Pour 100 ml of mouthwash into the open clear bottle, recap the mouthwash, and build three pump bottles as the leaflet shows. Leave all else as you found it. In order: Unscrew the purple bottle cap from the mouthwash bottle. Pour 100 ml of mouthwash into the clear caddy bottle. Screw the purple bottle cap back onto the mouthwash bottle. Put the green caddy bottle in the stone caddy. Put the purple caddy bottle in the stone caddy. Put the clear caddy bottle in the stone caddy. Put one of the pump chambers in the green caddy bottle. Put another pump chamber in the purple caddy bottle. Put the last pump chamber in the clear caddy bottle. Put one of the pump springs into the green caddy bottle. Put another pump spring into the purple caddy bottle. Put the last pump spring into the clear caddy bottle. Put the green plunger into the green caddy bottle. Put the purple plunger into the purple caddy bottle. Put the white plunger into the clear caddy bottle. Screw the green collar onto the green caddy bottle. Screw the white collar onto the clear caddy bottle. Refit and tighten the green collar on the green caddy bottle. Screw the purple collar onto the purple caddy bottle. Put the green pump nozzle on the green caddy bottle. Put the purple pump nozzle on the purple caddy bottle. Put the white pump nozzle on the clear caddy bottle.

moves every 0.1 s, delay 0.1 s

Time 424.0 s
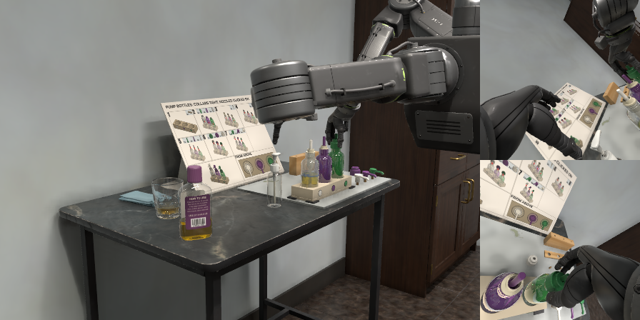C512 R570561615501600499460501592042t511512604i520566605m505567605r492535551l481534546e625467628 L521543571493577564509564424080t513507604i518414605m503415606r489414603l476414587e518512452

R502500500500434501500r500500503e581559553
R502499500500434501500l500500501e581562541
R502499501500434502500r500500502l500500501e574559528
R502499502500435502500e559548516
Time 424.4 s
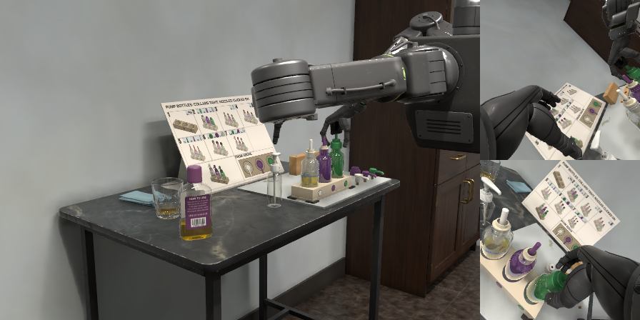C512 R570561614503600499409503541044t512511605i520568606m506567605r492535554l481534548e648484643 L521543571493577564509564424080t513507604i518414605m503415606r489414603l476414587e518513452

R502499502500435502500r500499502l501499502e542531508
R501499502499436502500e524520504
R499498502499438503500e508519503
R498498501498438503500
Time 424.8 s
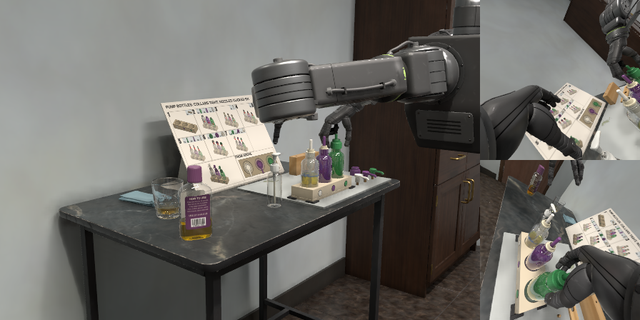C512 R571562615503600501404504471044t512511605i520568606m506567605r492534556l482533550e658493645 L521543571493577564509564424080t513507604i518414605m503415606r489414603l476414587e518512452

R498498500498437502500
R500498499497435501500
R500498498497435501500
R500497497497448501500
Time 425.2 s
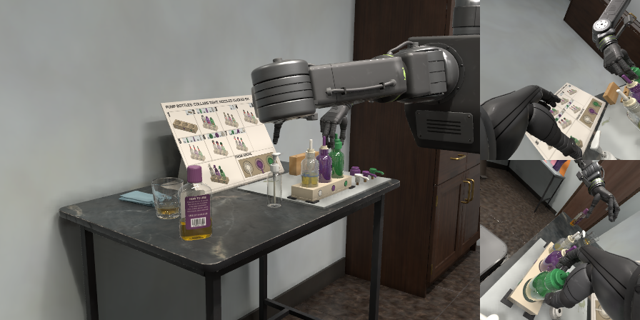C512 R571561616501600502445502416044t512511605i520568606m506567605r492534556l482533550e652501646 L521543571493577564509564424080t513507604i518414605m503415606r489414603l476414587e518512452

R500498497497468501500
hold
hold
hold
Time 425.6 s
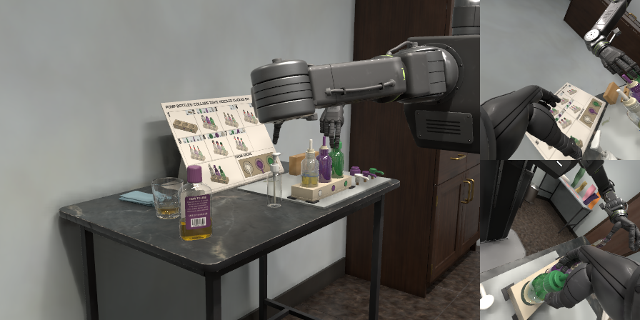C512 R570561615500600500471500404044t512511605i520568606m506567605r492534556l482533550e647503646 L521543571493577564509564424080t513507604i518414605m503415606r489414603l476414587e518512452

hold
R501499500t500504500i500496500m500496500
R501499500501500500500t500510500i500491500m500491500
Rt501507499i500497499m500497499r500500499e499497500
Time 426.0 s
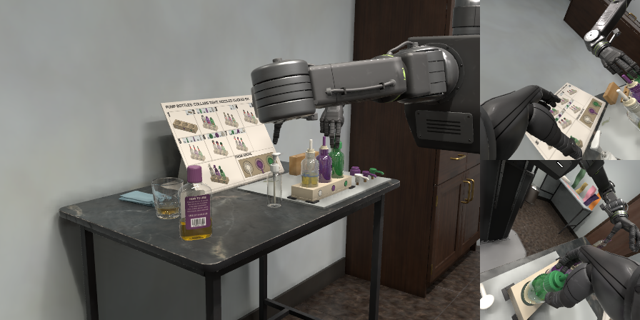C512 R570561615500600500471500404036t512515605i520564606m506563605r492534556l482533550e646503646 L521543571493577564509564424080t513507604i518414605m503415606r489414603l476414587e518512452

Rt502525493i499488497m499489497r500500498l500500499
Rt500500499i500496500m500499500r500500499l500500501
R501501499t501516496i499489498m500490498l500500499
R501503499t504535485i498480494m499481493r500501498l500500498
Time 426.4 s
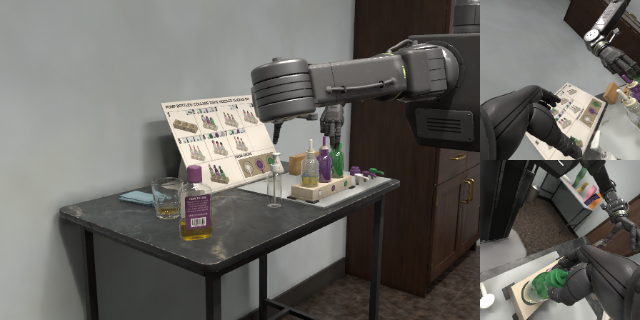C512 R570561615500600500471500404028t513519604i520559605m505560605r492534555l482533550e646503646 L521543571493577564509564424080t513507604i518414605m503415606r489414603l476414587e518512452

R501505499500502500500t508549469i497473489m499475487r500500497l501500498
R501505500500511500500l501501498
R501505500500523500500t507547470m501476488r500500498l501501498e514497500
R501504500500540500500t506543475i494476490m502479490r500500498e525491500
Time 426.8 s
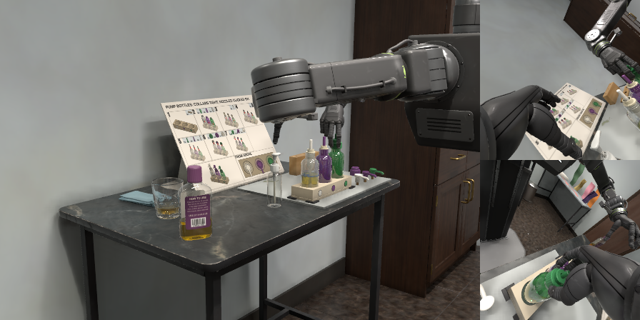C512 R570562615500600501462501408023t512522604i524558605m502558604r492534552l482534547e648502646 L521543571493577564509564424080t513507604i518414605m503415606r489414603l476414587e518512452

R501504500500555500500t505537482i494480493m502482493r500500498l500500498e532485499
R501504500500562501500t505530487i495484495m502486495r500500498l500500498e528479497
R501505500500562501500t508523492i497489497m502489497r500500498e522482497
R501505499499561502500t513514497i497495499m502493498r500501498l500500498e516498498
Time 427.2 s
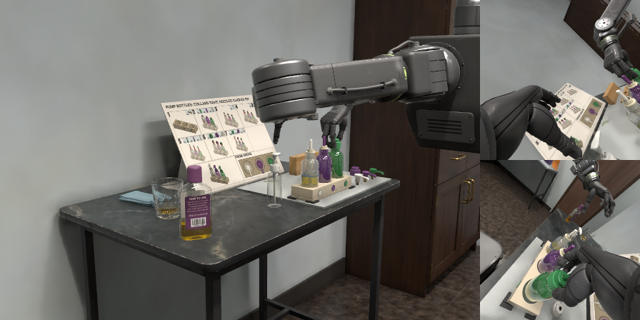C512 R571562615502600502415503447022t505523603i521556604m505559604r492534549l482534545e657497646 L521543571493577564509564424080t513507604i518414605m503415606r489414603l476414587e518512452

R500503499499562502500t513509499i498497500m501495500r500501498e510510501
R500503500500565502500t512506500i498499500m500497500l500501499
R499502501500568503500t509508499m500496500r500501499
R498500501501571504500t501512498i499493499m499494499e463504501
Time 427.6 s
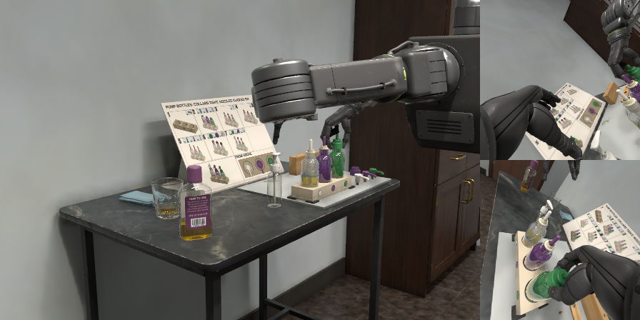C512 R571563615503600500401503513025t513520604i520558605m506558605r492535547l482535543e658500646 L521543571493577564509564424080t513507604i518414605m503415606r489414603l476414587e518512452

R498499500501572503500t500518495i499490498m499492498e443487496
R499500499502572502500t501528490i499485496m499488496e427464488
R499501499502571501500e413440471
R501500501503572501500t505525492i498488497m500489496e411428455
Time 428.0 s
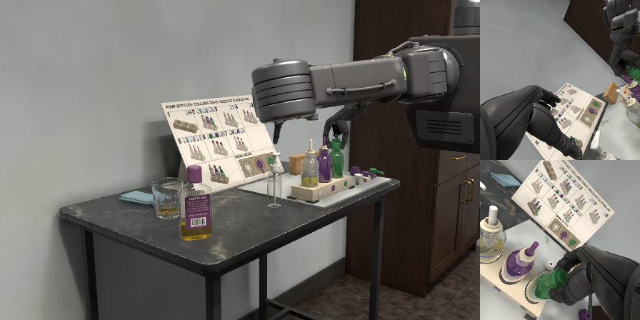C512 R570563615501600497439503579025t506521604i521557605m505559605r492536547l482535543e638491643 L521543571493577564509564424080t513507604i518414605m503415606r489414603l476414587e518512452

R502500502503572500500t509521494i498492498m500489497r499501500e417432444
R502500502503563500500t513516497i498495499m500491498e435449447
R502500502503543500500t514513498i498496499m500493498
R502500501t511510498i498496499m500494498
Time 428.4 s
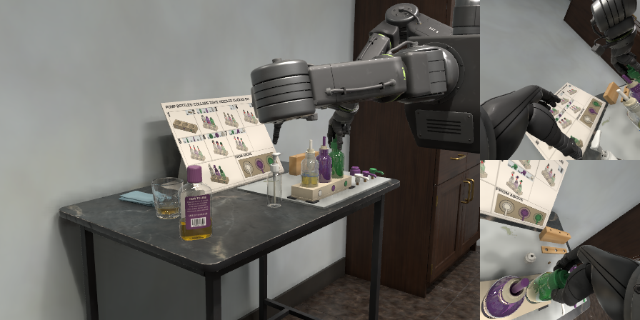C512 R570563615500600499503501600026t508520604i521558605m505560605r491536547l482535543e617473628 L520543571493577564509564424080t513507604i518414605m503415606r489414603l476414587e518512452

Rt508508499i498496499m500495499
Rt505509498i499494499r500499501l500500501
Rt504516496i499491498m500493498
Rt504525493i498487497m499489496
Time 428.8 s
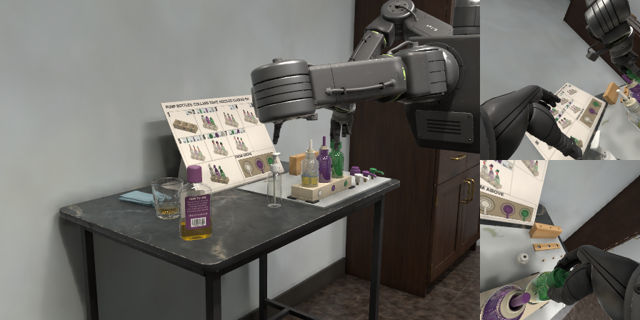C512 R571563615500600500511500599027t513519605i520559606m505559605r491535548l482535544e615472626 L521543571493577564509564424080t513507604i518414605m503415606r489414603l476414587e518512452

Rt504528490i498485496m499487495
Rr500501499l500500499
R501499501t503515496i499492498m500493498r500500499e499497497
R501495501t501501500i500499500m501499500r500499500l500500501e500492494
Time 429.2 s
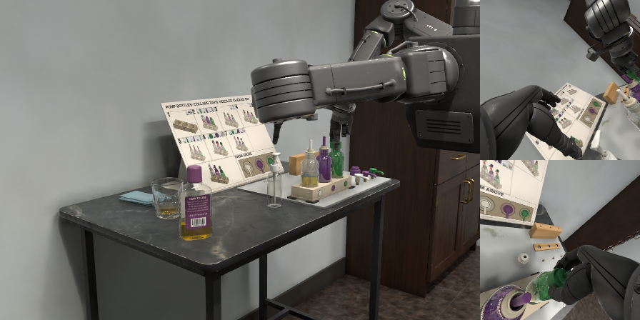C512 R571563615500600500511500599026t512521604i521559606m504559605r491536548l482535543e615472626 L521543571493577564509564424080t513507604i518414605m503415606r489414603l476414587e518512452

R501493500500497500500t500499500i500501500m501501500r500499501l500500501e501486491
R501493500500491500500t500498500i500502500m500502500e502482489
R501495500500478500500t500498500i499502500m500502500e508481492
R501498500500459500500t500498500i499503500m500503500e520485502
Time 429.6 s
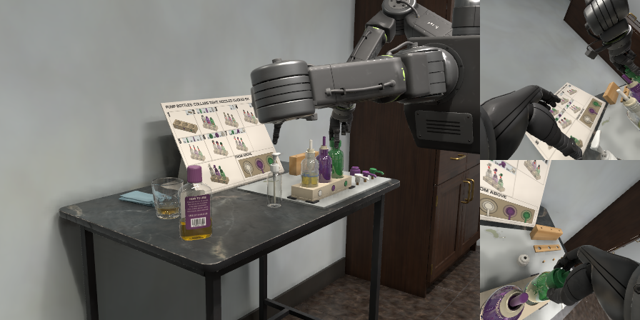C512 R570561615500600500502500600031t512518605i521561606m505561605r491535548l481535544e616467623 L521543571493577564509564424080t513507604i518414605m503415606r489414603l476414587e518512452

R502499500499443499500t500493500i499507500m500507500r500500502l500500501e541502524
R502500499499433499500t500494500i500506500m500506500r500499504l501499503e562524545
R502500499499429500500t500496500r500500502l501498503e578545555
R502500499500428501500r501498503l500499502e584558551
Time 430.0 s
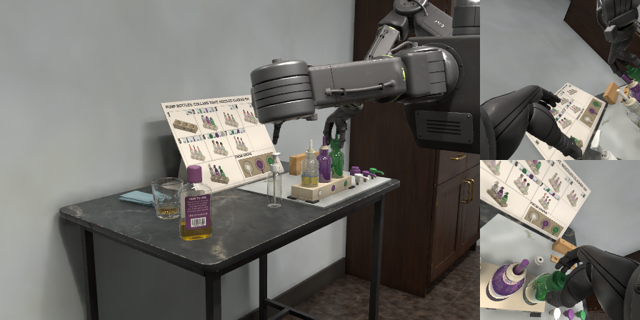C512 R570561615502600499439502579043t512512605i520567606m505567606r491534551l482534547e632471633 L521543571493577564509564424080t513507604i518414605m503415606r489414603l476414587e518512452

R502499500500429502500r500499503l500500501e581559538
R502499501500430502500l500500501e571553525
R502499502500432502500l500500501e552539513
R501499502500436502500r500501501l500500501e531522506
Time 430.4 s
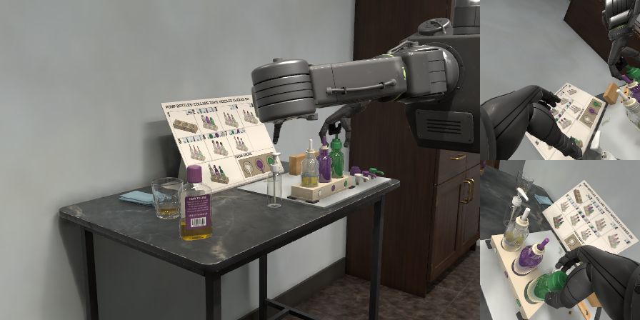C512 R571562614504600500401504513044t512511605i520567606m505568606r491533554l482533548e654487644 L521543571493577564509564424080t513507604i518414605m503415606r489414603l476414587e518512452

R499498502499441503500l500500501e515521504
R498497502499441503500e506531506
R499498501498438502500r500500501
R500498500497433501500l501500501
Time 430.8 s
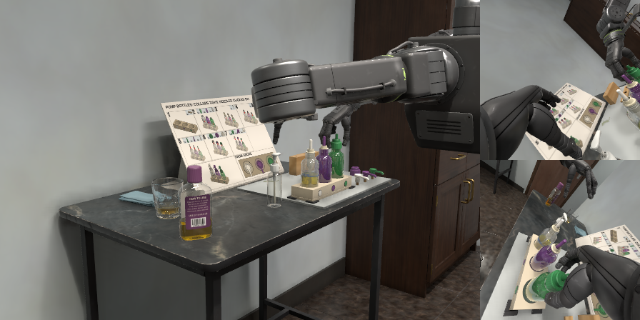C512 R571562615502600503414504449044t512511605i520568606m505568606r492534555l482533549e657495645 L521543571493577564509564424080t513507604i518414605m503415606r489414603l476414587e518512452

R501498498497430501500e466525503
R500497497496442501500
R500497497497463501500
hold
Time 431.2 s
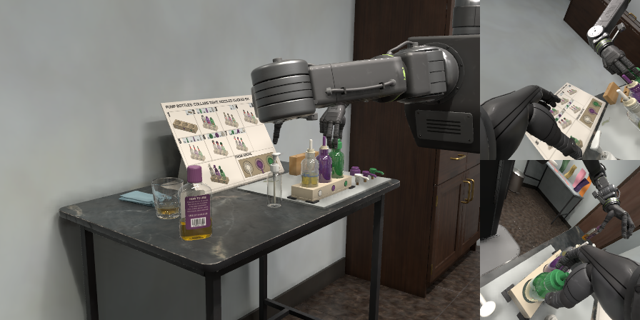C512 R570561615501600501463501407044t512511605i520568606m505568606r492534556l482533550e648502646 L521543571493577564509564424080t513507604i518414605m503415606r489414603l476414587e518512452

hold
R502500499
hold
R501500499
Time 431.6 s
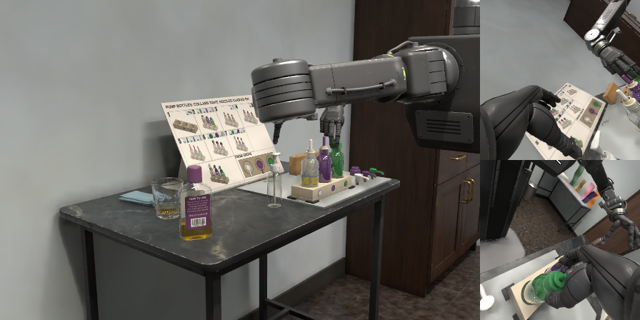C512 R571561615500600500468500405044t512511605i520568606m505568606r492534556l482533550e647502646 L521543571493577564509564424080t513507604i518414605m503415606r489414603l476414587e518512452

hold
R501499499500502500500
R501499500500511500500
R501499500500525500500
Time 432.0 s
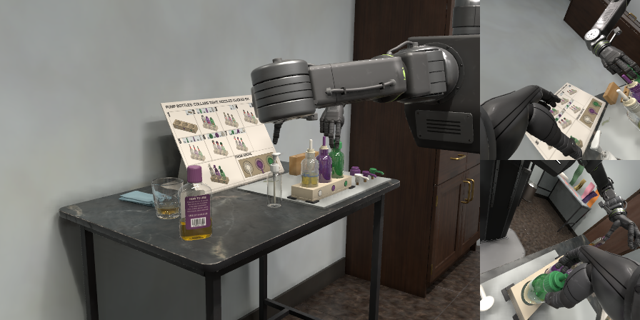C512 R570561615501600500465500406044t512511605i520568606m505568606r492534556l482533550e648502646 L521543571493577564509564424080t513507604i518414605m503415606r489414603l476414587e518512452

R501499501500543500500e528490500
R501499500500556501500
R501499500500561501500e527474496
R501498498500561502500e520479496
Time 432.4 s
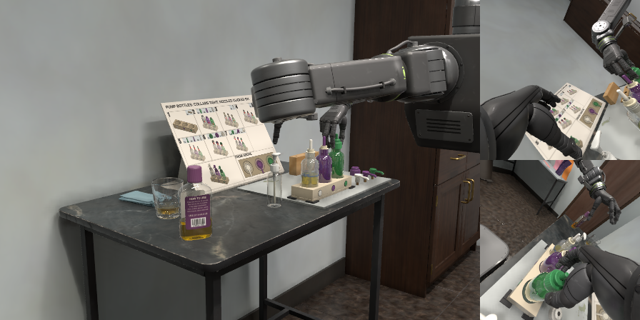C512 R571562616502600501422502437044t512511605i520568606m505568606r492534556l482533550e656498646 L521543571493577564509564424080t513507604i518414605m503415606r489414603l476414587e518512452

R501498498500562502500e514496498
R500497498500564502500
R499497499500567503500
R498497500501570503500
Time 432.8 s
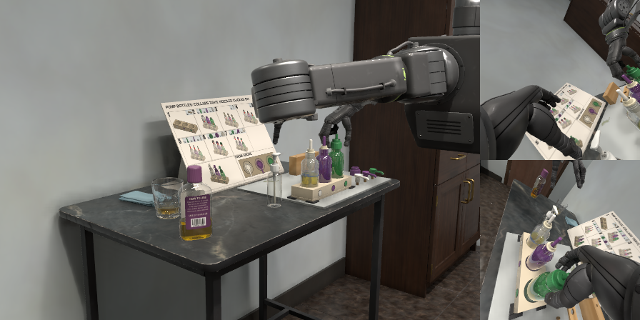C512 R571562615503600500400503502044t512511605i520568606m505568606r492534556l482533550e659497646 L521543571493577564509564424080t513507604i518414605m503415606r489414603l476414587e518513452

R497497501501572503500e456496501
R498497500501572503500e436475492
R499497501502558503500e440468488
R500497501503537502500
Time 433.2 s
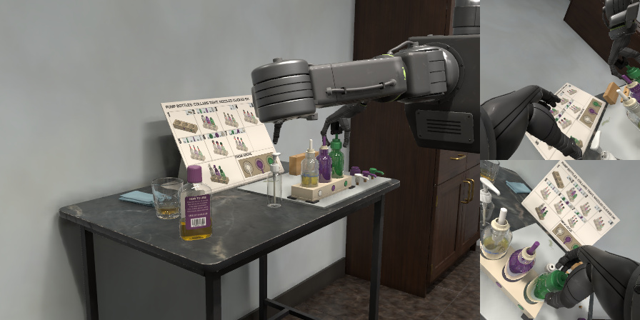C512 R570561615501600498429502570044t512511605i520568606m505568606r492534556l482533550e644493644 L521543571493577564509564424080t513507604i518414605m503415606r489414603l476414587e518512452

hold
hold
hold
hold
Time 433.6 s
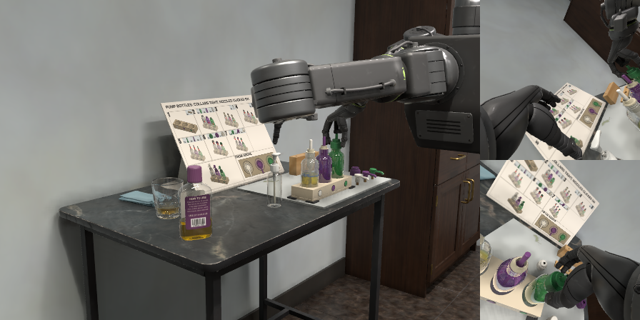C512 R570561615500600500440500580044t512511605i520568606m505568606r492534556l482533550e639490643 L521543571493577564509564424080t513507604i518414605m503415606r489414603l476414587e518512452

hold
Rt500504500i500496500m500496500e497496498
R501500499500500499500t500505500i500494500m500495500
Rt500505500m500495500
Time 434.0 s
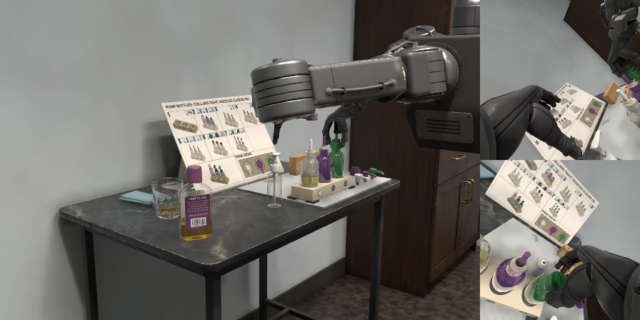C512 R570561615500600500440500580038t512514605i520564606m505565606r492534556l482533550e638489642 L521543571493577564509564424080t513507604i518414605m503415606r489414603l476414587e518512452

Rt500505500i500494500m500494500
Rt500505500
Rt501513497i499492498m500493498r500500499e499497499
R501501500t503532487i498483494m500485493r500500497l500500498e498495498
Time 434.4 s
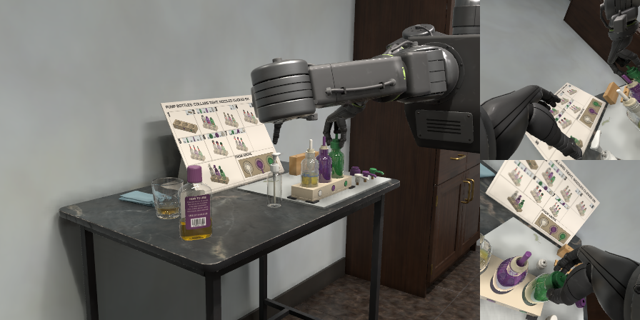C512 R570561615501600500440500580028t513519605i520559606m505560606r492534556l482533550e638488642 L521543571493577564509564424080t513507604i518414605m503415606r489414603l476414587e518512452

R501502500500498500500t505542479i497478492m499479490e499493498
R501502500500489500500t504534485i498483494m499483493e509495501
R501501500500477500500t502525491i498488496m500486495r500500498l501500498
R502501500500459500500t501517495i499492498m502491497r500500498
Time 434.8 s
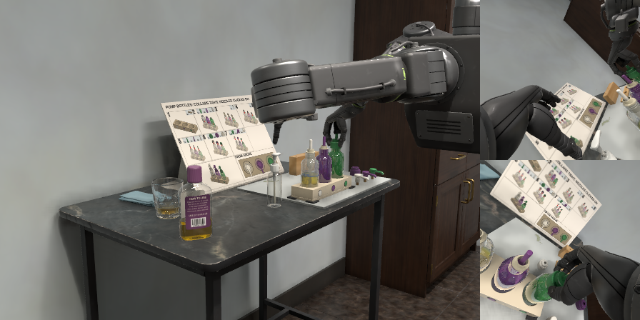C512 R570561615501600500433500574024t513521604i520557605m503559605r492534553l482533548e639486642 L521543571493577564509564424080t513507604i518414605m503415606r489414603l476414587e518512452

R502501500499445500500t500514496i499493499m502493498r500500498l500500498e552515509
R502501500499434500500t498511497i499494499m501495498r500500498l500500498e553520507
R502501500499431500500t496508498i499496499m501496499r500500498
R502501500499433501500t496505499i499497500m500498500r500500498l500500498
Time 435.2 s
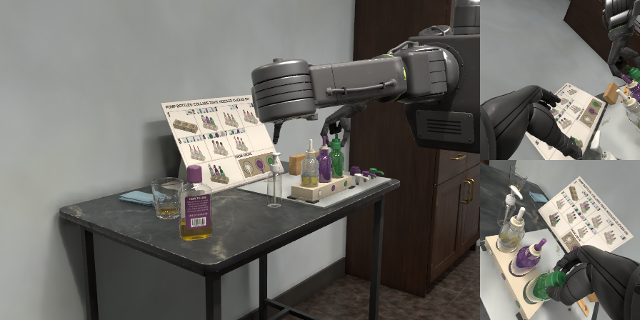C512 R571561615503600500402503518026t514520604i520557605m505559604r492533550l482533545e654490645 L521543571493577564509564424080t513507604i518414605m503415606r489414603l476414587e518512452

R500500501499439503500t497507498i499497499m500496499r500501498e512504500
R499499502499441503500t499515496i499493498m500492498r500501499l500501499e505522504
R499499502499439503500t500523493i499489497m500488496r500501499
R500499501498435502500t501528490i498487496m500486495r500501499
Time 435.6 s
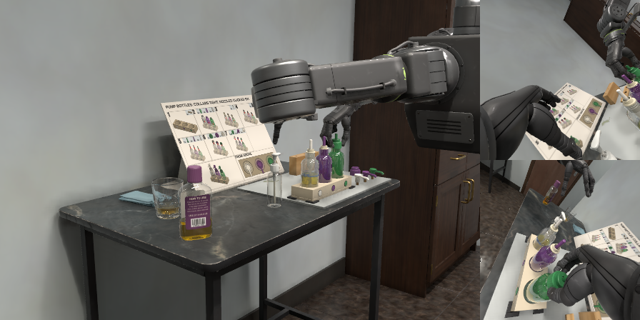C512 R571561615503600502412503453025t513520604i520556605m505559605r492534548l482534544e657494645 L521543571493577564509564424080t513507604i518414605m503415606r489414603l476414587e518512452

R500499499497431501500t501528489l500501499
R500499498496437501500t500526490i498488496
R500499497497456501500t499523492i499489497m500487496r500501499
Rt499519494i499491498m500490497
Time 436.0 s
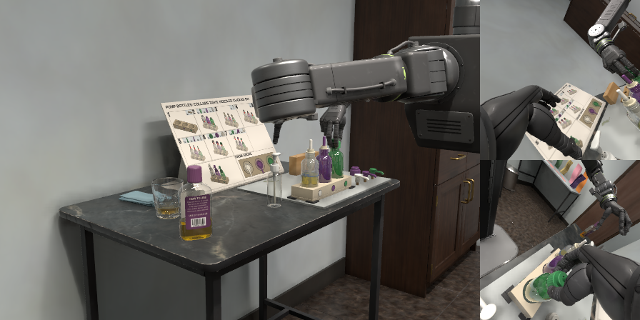C512 R571561615501600501460501408024t513521604i520556605m505560605r492535548l482535543e649502646 L521543571493577564509564424080t513507604i518414605m503415606r489414603l476414587e518512452

R501499498499490501500t499514496i499494498m500492497
Rt499509498i499497499m500494498
Rt498502500i499499500m500497499
Rt499501500i499500500m500498499r499500501l500500501
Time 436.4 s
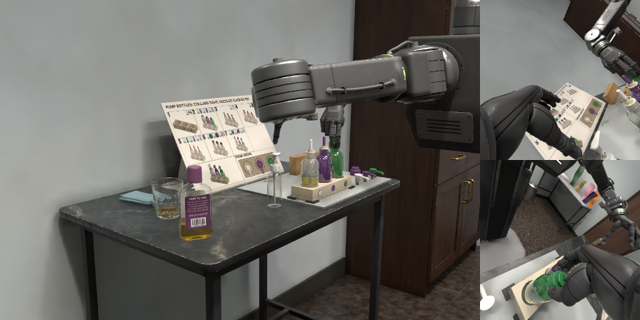C512 R571561615500600500468500405026t512520604i520557605m505560605r492536547l482535543e647503646 L521543571493577564509564424080t513507604i518414605m503415606r489414603l476414587e518512452

Rt499506499i500498500m500495499
Rt500511497i500496499m500493498
R501498500t501517496i499493498m500491497
R501496500t501516496r500500499l500500499
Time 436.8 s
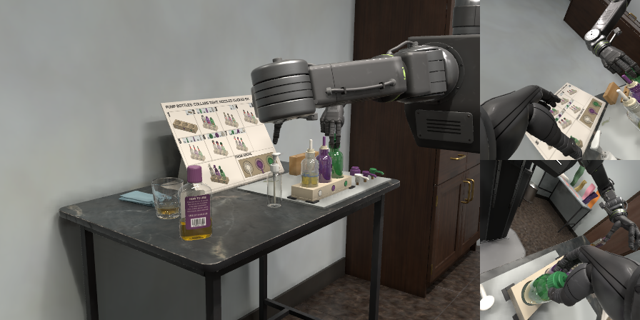C512 R571561615500600500469500405026t512520604i520556605m505560605r491536548l481535544e647503646 L521543571493577564509564424080t513507604i518414605m503415606r489414603l476414587e518512452

R501494500t501516496i499493498m500489497
R500494499r500501499
R500495497t501515497i499494499m500490497
R499497494t501514497i499495499e495494499
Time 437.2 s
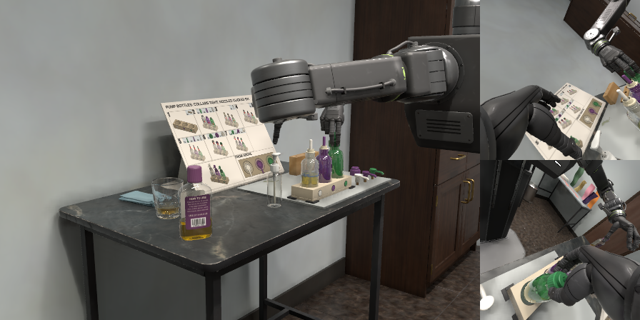C512 R570560615500600500469500405025t511520604i520556605m505560605r491536547l481535543e647502646 L521543571493577564509564424080t513507604i518414605m503415606r489414603l476414587e518512452

R502499494t501512497i499496499m500492497e499497500
R505499496t501509498i500497499m500494498e502498500
R507500501t501506499i500499500m500495499
R507500505t501505499m500496499l501500501
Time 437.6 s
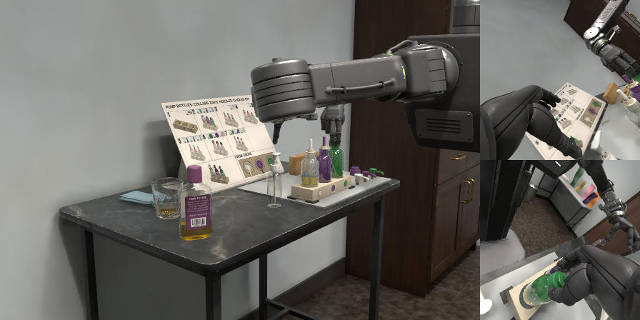C512 R571559614500600500469500405026t512520604i520556605m505560606r491536547l481535543e648501646 L521543571493577564509564424080t513507604i518414605m503415606r489414603l476414587e518512452

R503500508m500495498r500499501
R499500509l501499501
R495500506t500505499r500499502l500499501
R493500502t500507499
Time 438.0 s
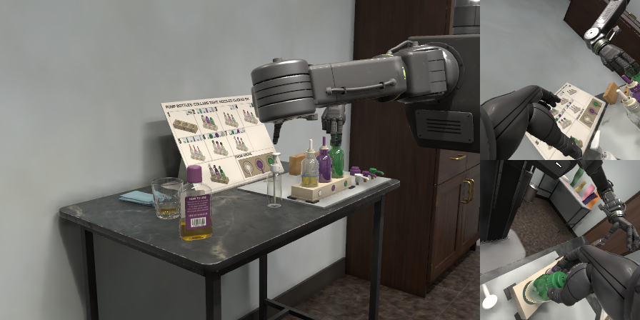C512 R571560616500600500469500405027t512519604i520556605m505560605r491535548l482534544e648502646 L521543571493577564509564424080t513507604i518414605m503415606r489414603l476414587e518512452

R493500497t500509498i499497499m500494498r500501500
R495500493t500510498r500501499l500501499
R499500491r500501498
R503500491t501511498m500493498
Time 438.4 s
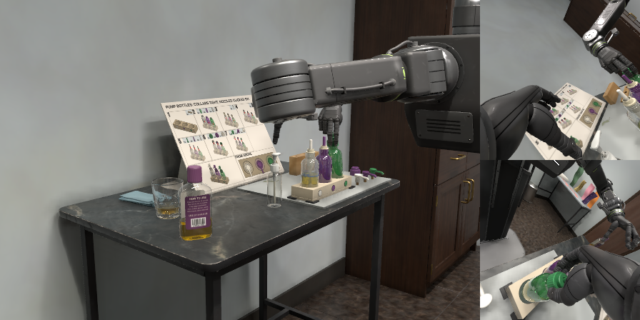C512 R569560615500600500469500405026t512519604i520556605m505560605r491536548l481535543e646502646 L521543571493577564509564424080t513507604i518414605m503415606r489414603l476414587e518512452

R505500496t501512497i499497499
R505500501
R504500504t501511498
Rt501512498i500495499m500492498
